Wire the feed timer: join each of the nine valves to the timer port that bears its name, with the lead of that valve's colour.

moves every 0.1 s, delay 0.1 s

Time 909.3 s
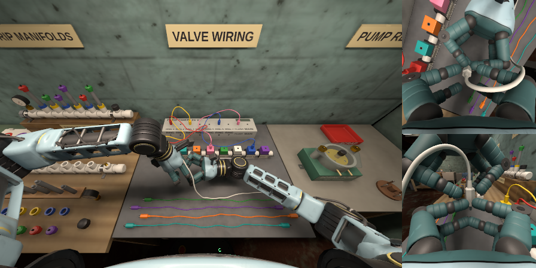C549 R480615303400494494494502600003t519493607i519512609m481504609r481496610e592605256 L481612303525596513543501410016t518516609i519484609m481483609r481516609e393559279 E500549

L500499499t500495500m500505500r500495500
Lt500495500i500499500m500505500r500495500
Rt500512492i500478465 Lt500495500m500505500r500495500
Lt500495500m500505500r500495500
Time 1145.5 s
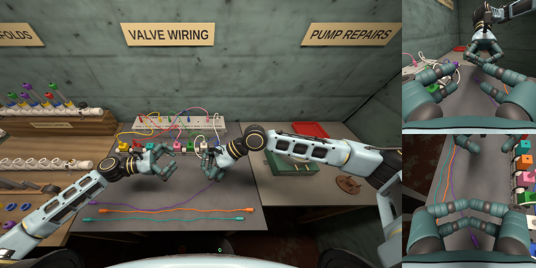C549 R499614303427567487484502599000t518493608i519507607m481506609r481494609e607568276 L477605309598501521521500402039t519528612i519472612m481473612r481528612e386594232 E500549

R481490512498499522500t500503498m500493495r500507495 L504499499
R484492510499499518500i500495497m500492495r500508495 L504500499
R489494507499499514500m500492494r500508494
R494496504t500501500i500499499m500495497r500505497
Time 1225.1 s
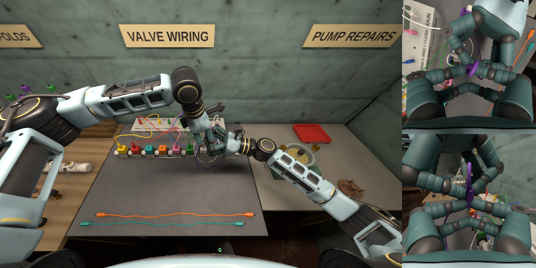C549 R501596325402496521521500598003t519491606i519510606m481504609r481496609e602598253 L501593323520597511531504405006t519512607i519489607m481496610r481504610e418547294 E500549

hold
hold
hold
hold
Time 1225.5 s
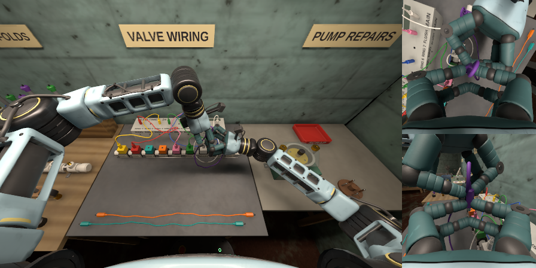C549 R501596325402496521521500598003t519491606i519510606m481504609r481496609e602598253 L501592323520597511531504405006t519512607i519489607m481496610r481504610e418547294 E500549

hold
L499498499
hold
hold
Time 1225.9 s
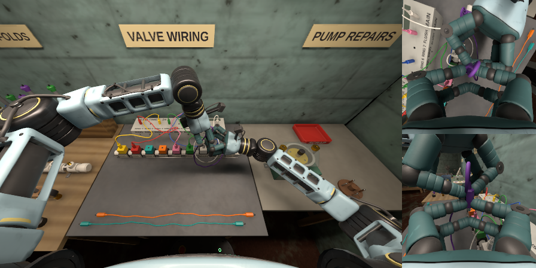C549 R501596325402496521521500598003t519491606i519510607m481504609r481496609e602598253 L501592323520597511531504405006t519512607i519489607m481496610r481504610e418547294 E500549

Rt500510491i500484486m500482482r500518482
Rt500503498i500496497m500495496r500505496 L500498498
Rt500498500i500502500m500502500r500498500
Rt500496500i500504500m500504500r500496500
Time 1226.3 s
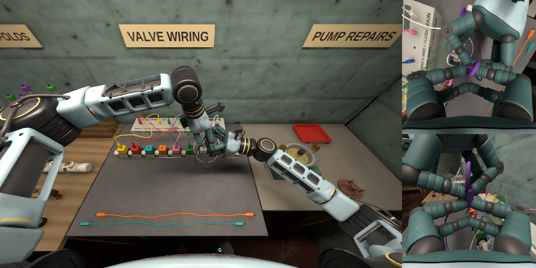C549 R501596325402496521521500598005t519490607i519511607m481506610r481494610e603598253 L501592323520597511531504405006t519512607i519490606m481496610r481504610e418547294 E500549

Rt500493500i500507500m500508499r500492499
Rt500482505i500518505m500520501r500480501
Rt500483506i500514505m500518502r500482502 L499499499
Rt500491504
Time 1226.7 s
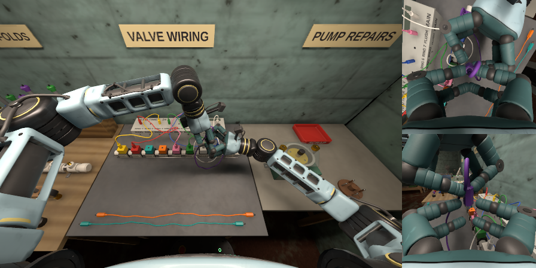C549 R501596325402496521521500598033t519475611i519523610m481521610r481479611e602598253 L501592323520597511531504405006t519512607i519490606m481496610r481504610e418547294 E500549

Ri500503501
Rt500501499i500501500r500497500
hold
hold
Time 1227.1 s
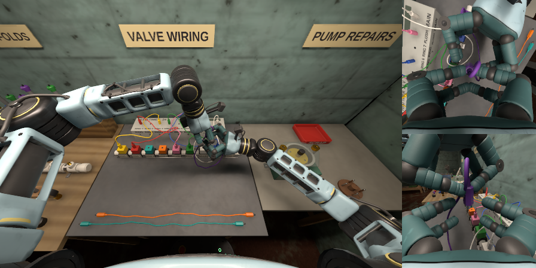C549 R501596325402496521521500598037t519473611i519527611m481526611r481473611e602598253 L501592323520597511531504405006t519512607i519490606m481496610r481504610e418547294 E500549

hold
hold
hold
R502499498
R506499498
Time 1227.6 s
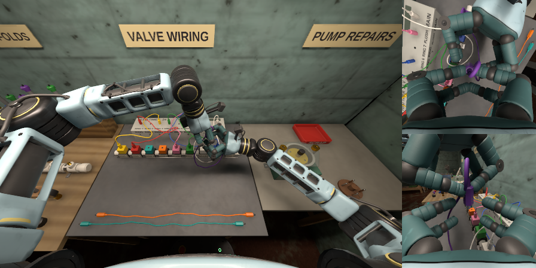C549 R501596325402496521521500598037t519473611i519527611m481526611r481473611e603598253 L501592323520597511531504405006t519512607i519490606m481496610r481504610e418547294 E500549

R513498498
R520495499
R530488501 L499499501500499500500
R538481504 L499498504500497499500
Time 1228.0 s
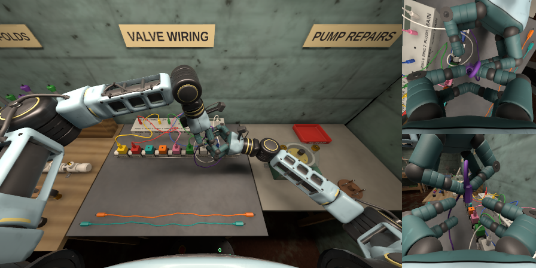C549 R506595325402496521521500598037t519473611i519527611m481526611r481473611e605596251 L501592323520597511531504405006t519512607i519490606m481496610r481504610e418547294 E500549

R543477505500500498500 L498497511500493499500
R542477505499500495500 L497496519500488499500
R535483503498500490500e521474496 L496496529500482499500
R527491500497501486500 L495495535500479499500e511494503
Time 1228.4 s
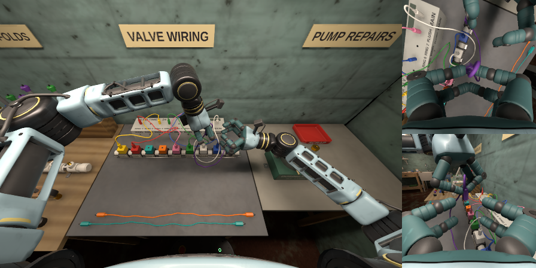C549 R519589326402499521521500598037t519473611i519527611m481526611r481473611e612589248 L500591327520597512539504408006t519512607i519490606m481496610r481504610e418547295 E500549

R519499497496501482500 L494494539500476499500
R514504495495501479500 L494495541500476499500
R511507494494501477500 L492501541501476499500
R510508494494501476500 L491510541501476499500
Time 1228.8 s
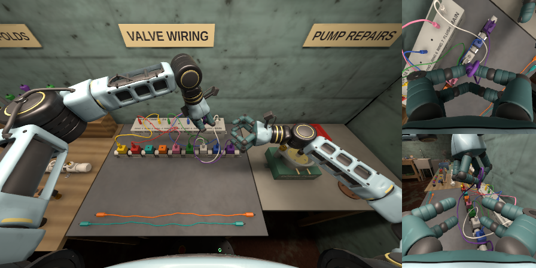C549 R525589326404520522522500598037t519473611i519527611m481526611r481473611e618578248 L499589340517597516561502421006t519512607i519490606m481496610r481504610e423545296 E500549

R510509494494501476500 L489522542501477499500
R510509495494501476500 L487533542501478499500
R510509494494501476500 L486542542501479499500
R510509495494501476500 L486546541501480499500e518519502
